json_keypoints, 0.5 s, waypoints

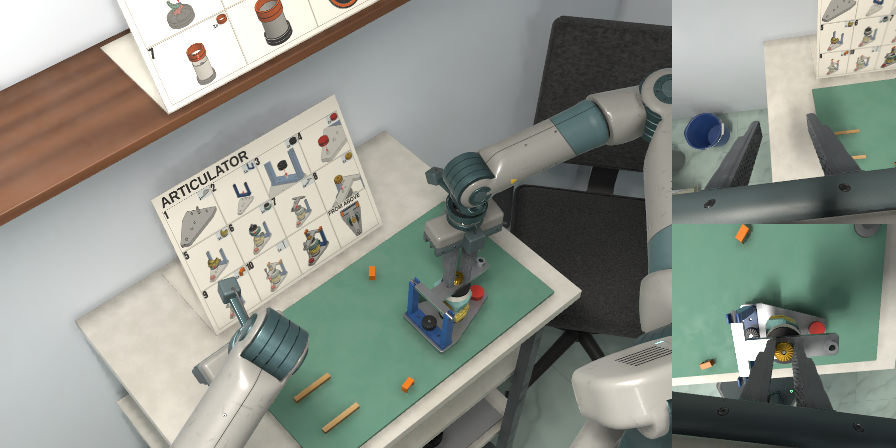R 483 -348 138, 0 0 -100, -47 -88 0, 22. L 615 117 343, 55 -12 -83, -22 -98 0, 60. Camera 38 586 1522, 39 -51 -77, -81 -59 -2
{"right": {"points": [482.5, -348.5, 257.8, 492.5, -329.7, 137.8, 472.7, -367.2, 137.7]}, "left": {"points": [549.8, 132.0, 442.1, 606.7, 78.0, 342.8, 624.3, 156.4, 342.8]}}

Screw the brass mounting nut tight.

{"right": {"points": [483.3, -348.4, 257.6, 494.7, -338.8, 137.7, 472.1, -357.6, 137.6]}, "left": {"points": [549.7, 132.1, 442.2, 606.6, 78.0, 343.0, 624.2, 156.4, 342.8]}}
